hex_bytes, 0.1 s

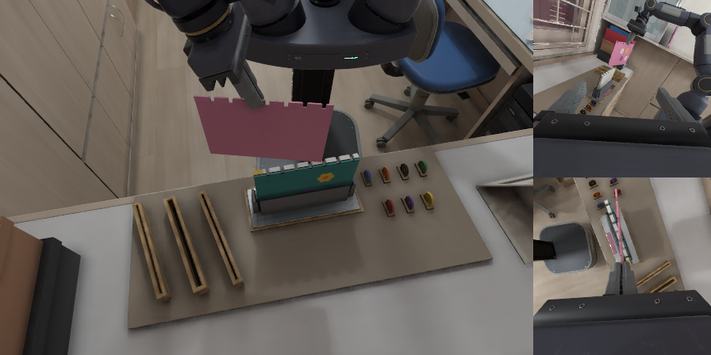R -33 340 344, 35 94 -5, -11 -1 -99, 2. L 474 345 577, -89 7 -45, -44 -31 84, 110. Camera 684, -4 85 52, 100 4 0

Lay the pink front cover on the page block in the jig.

8C07A28738517FD722FFF7FF7FC7FD800800800000
